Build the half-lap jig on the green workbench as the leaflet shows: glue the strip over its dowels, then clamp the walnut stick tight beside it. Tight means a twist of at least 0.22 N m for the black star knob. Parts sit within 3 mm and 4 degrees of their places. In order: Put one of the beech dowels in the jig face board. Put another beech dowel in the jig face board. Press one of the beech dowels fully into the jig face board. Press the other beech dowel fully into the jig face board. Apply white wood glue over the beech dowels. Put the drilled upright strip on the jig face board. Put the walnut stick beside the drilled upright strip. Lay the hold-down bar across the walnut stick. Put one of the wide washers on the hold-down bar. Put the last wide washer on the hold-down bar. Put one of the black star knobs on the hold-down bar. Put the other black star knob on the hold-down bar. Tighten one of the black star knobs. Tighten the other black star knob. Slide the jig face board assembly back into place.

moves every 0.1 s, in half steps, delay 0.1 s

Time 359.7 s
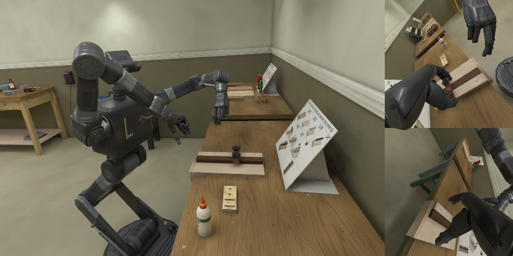C521 R482607505542590486530501596096t515488623i524606624m506606625r490540566l478539560e414510450 L526597526501600500519500598047t515484625i524423625m506422625r490460566l479461560e506565618

hold
hold
hold
hold
hold
hold
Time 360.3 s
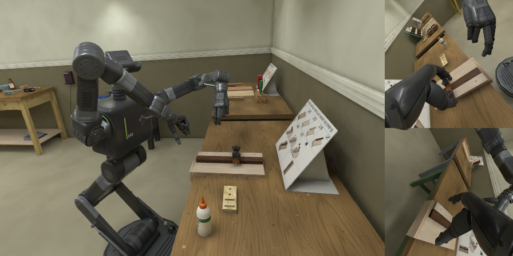C521 R482607505542590486530501596096t515488623i524606624m506606625r490540566l478539560e414510450 L526597526501600500519500598047t515484625i524423625m506422625r490460566l479461560e505565618

hold
hold
hold
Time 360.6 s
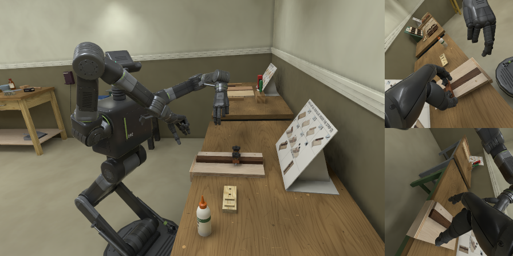C521 R482607505542590486530501596096t515488623i524606624m506606625r490540566l478539560e414510450 L526597526501600500519500598047t515484625i524423625m506422625r490460566l479461560e506565618

done
